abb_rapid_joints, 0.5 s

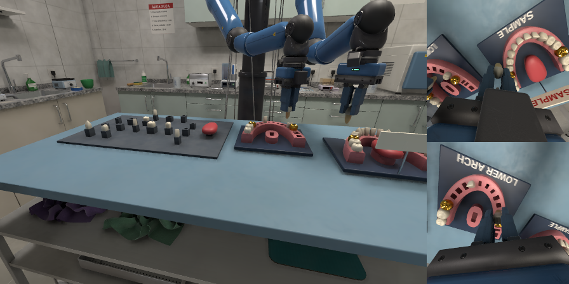R joints -39 39 58 0 -97 7, 529 149 1008, 0 0 -100, -53 85 0, 17. L joints 10 28 80 0 -108 126, 586 307 1021, 0 0 -100, 69 72 0, 17. Torso joints 822. Base. Camera 1211 57 1151, -90 -21 -38, -23 97 0
T_ROB_R: MoveAbsJ [-39.1,39.5,57.6,0.0,-97.2,7.1], vmax, fine, tool0;
T_ROB_R: g_MoveTo 17.3;
T_ROB_L: MoveAbsJ [10.2,27.5,80.5,0.0,-107.9,126.2], vmax, fine, tool0;
T_ROB_L: g_MoveTo 17.1;
Set_torso [822.0];
Set_base [0.0,0.0,0.0];

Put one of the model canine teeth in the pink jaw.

T_ROB_R: MoveAbsJ [-39.3,39.5,52.1,0.0,-91.8,7.2], vmax, fine, tool0;
T_ROB_R: g_MoveTo 0.0;
T_ROB_L: MoveAbsJ [10.2,27.5,80.4,0.0,-107.9,126.2], vmax, fine, tool0;
T_ROB_L: g_MoveTo 0.0;
Set_base [0.0,0.1,0.0];
